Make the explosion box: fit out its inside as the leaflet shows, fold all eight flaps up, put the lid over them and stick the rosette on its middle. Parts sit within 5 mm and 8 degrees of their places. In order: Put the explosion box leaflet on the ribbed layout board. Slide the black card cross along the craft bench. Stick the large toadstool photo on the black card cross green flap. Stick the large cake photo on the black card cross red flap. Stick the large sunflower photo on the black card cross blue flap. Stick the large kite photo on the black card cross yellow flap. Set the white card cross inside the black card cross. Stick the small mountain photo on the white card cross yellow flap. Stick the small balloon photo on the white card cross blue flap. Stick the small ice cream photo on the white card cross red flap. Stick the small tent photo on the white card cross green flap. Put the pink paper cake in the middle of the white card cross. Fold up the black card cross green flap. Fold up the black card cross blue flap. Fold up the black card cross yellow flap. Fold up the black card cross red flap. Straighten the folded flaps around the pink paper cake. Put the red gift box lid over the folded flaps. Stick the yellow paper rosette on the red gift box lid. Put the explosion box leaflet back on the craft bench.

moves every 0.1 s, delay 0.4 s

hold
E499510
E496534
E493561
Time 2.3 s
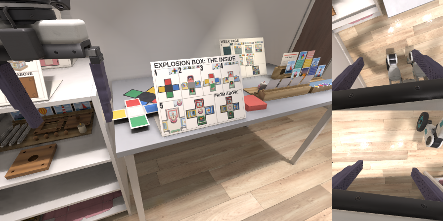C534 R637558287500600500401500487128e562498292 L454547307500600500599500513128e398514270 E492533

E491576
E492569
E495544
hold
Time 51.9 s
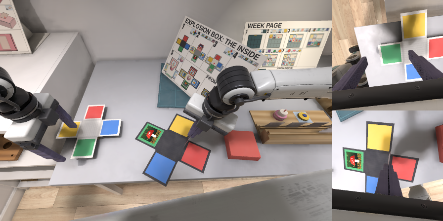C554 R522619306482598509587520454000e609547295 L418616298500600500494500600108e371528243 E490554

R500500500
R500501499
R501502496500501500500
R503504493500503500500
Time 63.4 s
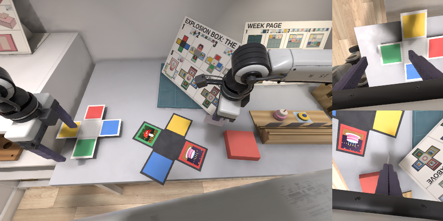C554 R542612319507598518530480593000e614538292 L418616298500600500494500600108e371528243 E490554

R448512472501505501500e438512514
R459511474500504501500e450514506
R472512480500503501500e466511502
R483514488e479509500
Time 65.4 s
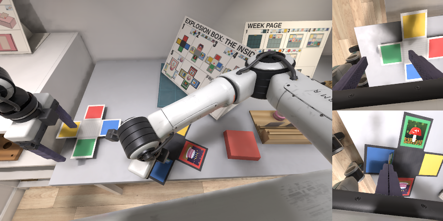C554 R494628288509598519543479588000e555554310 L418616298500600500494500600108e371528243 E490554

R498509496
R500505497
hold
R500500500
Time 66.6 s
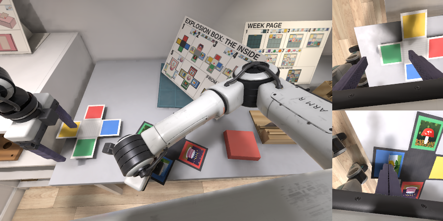C554 R492634283509598518543479588000e550558308 L418616298500600500494500600108e371528243 E490554

R500507500
R500506500
R500505500
R500504500499500500530
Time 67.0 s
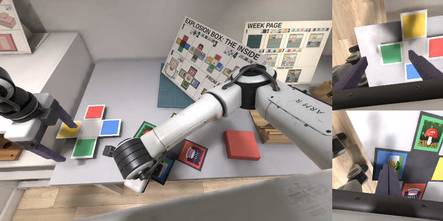C554 R491637283509598519543479588000e550560308 L418616298500600500494500600108e371528243 E490554

R500502501495500502500
R500500501492500504500
R501499501491500505500
R501498500491500504540
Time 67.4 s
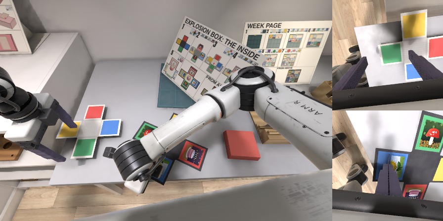C554 R491638283510598519543479588000e549561307 L418616298500600500494500600108e371528243 E490554

R500498500495500503532
R500499501498500501500
R500500500
hold
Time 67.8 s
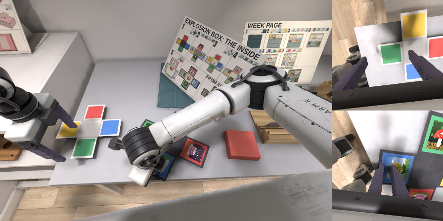C554 R491638283504600508543491590029e556560308 L418616298500600500494500600108e371528243 E490554

R501502503499500501500
R503505506497500502497
R505507507497500502507
R504507507498500501500
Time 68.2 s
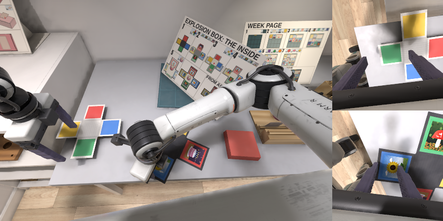C554 R491637283503600504543495590050e559560308 L418616298500600500494500600108e371528243 E490554

R502507504
R500507501
R500506500
R500504501
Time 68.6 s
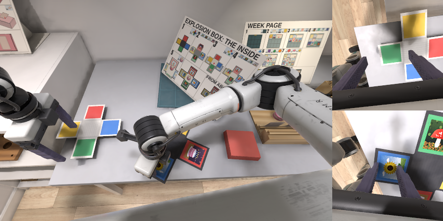C554 R493639285500600501543499590047e563561308 L418616298500600500494500600108e371528243 E490554

hold
hold
R500497501
R503490502500502500481
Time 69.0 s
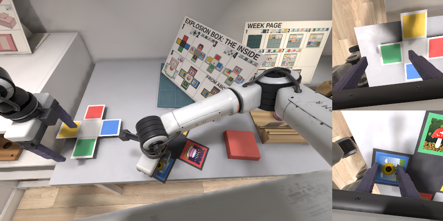C554 R493641286500600500543499590047e564562308 L418616298500600500494500600108e371528243 E490554

R515481509499508501500
R531476518499516501500
R546478524499522501500
R555482527499524500500
R557485527498525500500
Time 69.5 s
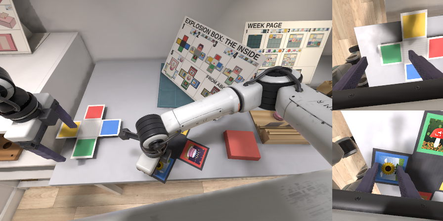C554 R493640286501600500544500590047e564561308 L418616298500600500494500600108e371528243 E490554

R556486526498526500500
R556488524499526500500e555482471
R557489523500525500500e551480467
R559487521500525500500
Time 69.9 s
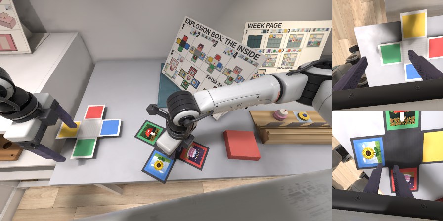C554 R511630296498600499569502573028e587555305 L418616298501600500494500600108e371528243 E490554

R560485519499526501500
R561486516499526501500
R561487514500525501500
R561488513500525501500
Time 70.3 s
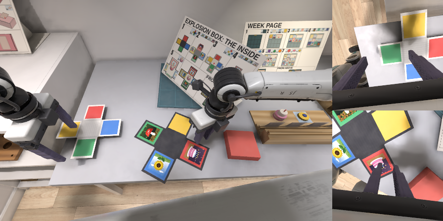C554 R536625307496600498591504541028e612547292 L418616298501600500494500600108e371528243 E490554

R562488513500525500500
R563488511500525500500
R563487510500526501500
R564488507500526501500
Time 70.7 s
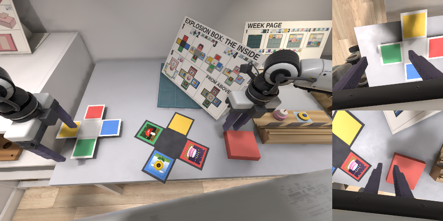C554 R563618314493600500600507503028e629541273 L418616298501600500494500600108e371528243 E490554

R564489505501525500500
R565490503501525500500
R565489501501526501500
R565490499501526500500e502498481
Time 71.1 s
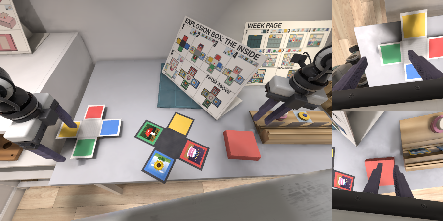C554 R590613319491600502593509465028e636536255 L418616298501600500494500600108e371528243 E490554

R564491497501525500500e502501484
R563491494501525500500
R563492491501526500500
R563493487501526500500
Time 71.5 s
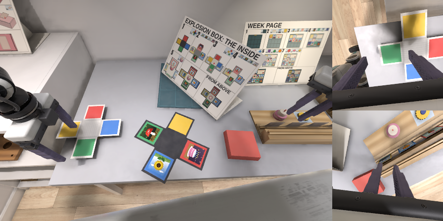C554 R618608321491599507572511432028e638532243 L418616298501600500494500600108e371528243 E490554

R562494485501525499500
R556496483501522499500
R547499484501519499500e500501496
R533504489501514499500e500503498
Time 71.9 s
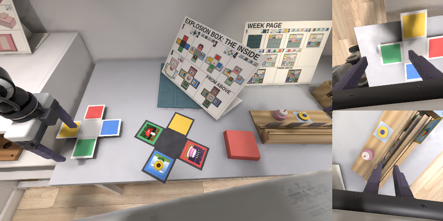C554 R646604318494599511541513410028e639532237 L418616298500600500494500600108e371528243 E490554

R520508494500509499500
R509506497500505499500
hold
R500500500
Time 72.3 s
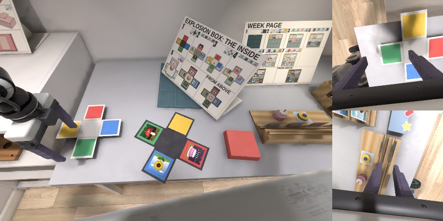C554 R671602311497599514508514401028e639531235 L418616298500600500494500600108e371528243 E490554

hold
hold
hold
R499507502
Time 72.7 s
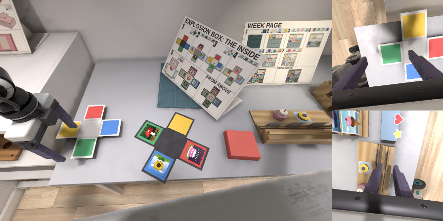C554 R676604310499599515499515401028e639532235 L418616298500600500494500600108e371528243 E490554

R499515503
R499519503500499500500
R500518503
R500513502
R499508502
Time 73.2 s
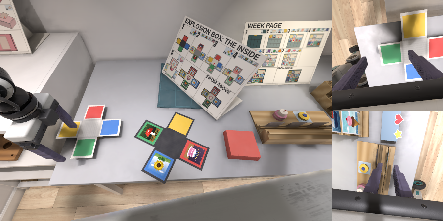C554 R676605310500599515499515401028e639532235 L418616298500600500494500600108e371528243 E490554

R499504501
hold
hold
R500500500500500500472
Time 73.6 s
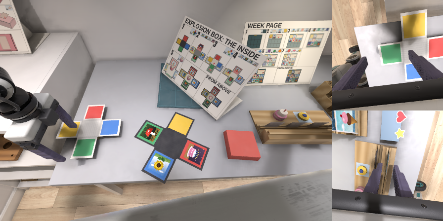C554 R676613311499599515500515401028e639532237 L418616298500600500494500600108e371528243 E490554

hold
hold
hold
hold
hold
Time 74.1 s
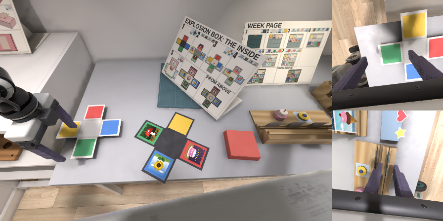C554 R675614312500599515500515401028e639532237 L418616298500600500494500600108e371528243 E490554

hold
hold
R501493498
R499484497
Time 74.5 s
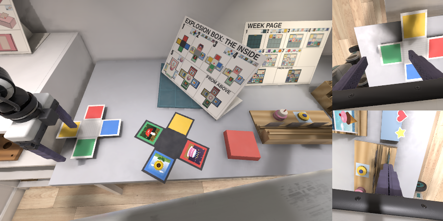C554 R675614312500599515500515401000e639532238 L418616298500600500494500600108e371528243 E490554

R491477497500495500500
R480475498500489500500
R462481500500482500500e500500485
R445489502500475500500
R437496503501472501500
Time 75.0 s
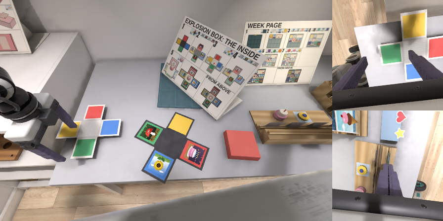C554 R675611311500599515500515401000e639532236 L418616298500600500494500600108e371528243 E490554

R435499503500471501500
R434500504500471501500e500501499
R434501505500471502500e501505506
R434501506500471502500
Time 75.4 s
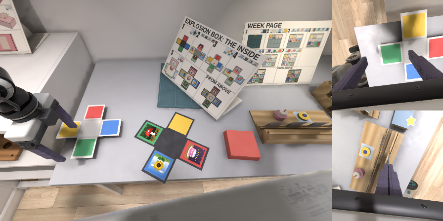C554 R660602311497599515526515405000e639531230 L418616298500600500494500600108e371528243 E490554

R435501506500471502500
R436502505500472502500
R438502505500472502500
R437503506500472501500
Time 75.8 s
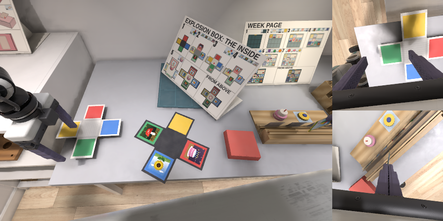C554 R631602312490599512564516424000e639531229 L418616298500600500494500600108e371528243 E490554

R436504506500472501500
R437506505500471502500
R439507503500471502500
R440507503500472501500
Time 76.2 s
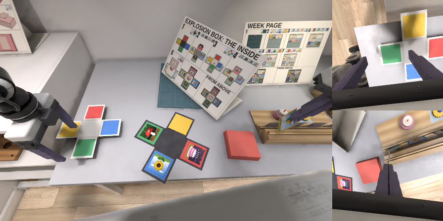C554 R604603315485599507589517458000e639532239 L418616298500600500494500600108e371528243 E490554

R439507504500472501500e479508552
R438507505500472502500
R439507506500472502500
R439510504500472501500
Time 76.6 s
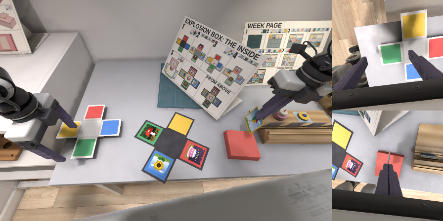C554 R576605316482598499598518500000e635536258 L418616298500600500494500600108e371528243 E490554

R439512504500472501500
R439514503500472501500e450510543
R442515503500473501500e448508537
R449517503500475501500
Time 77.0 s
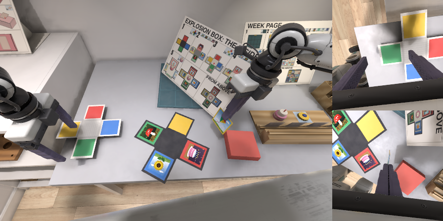C554 R549608318483598491589519541000e623540282 L418616298500600500494500600108e371528243 E490554

R459520503500479501500
R474521502501485501500
R488520502501490501500
R496513502
